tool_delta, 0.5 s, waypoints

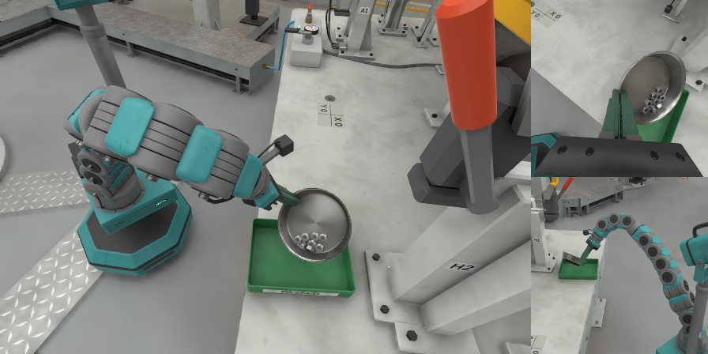R 74 452 333, 57 76 31, 42 5 -90, 2. Camera 579, 3 75 66, 100 -4 0

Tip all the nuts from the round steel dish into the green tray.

R493505498510523508498
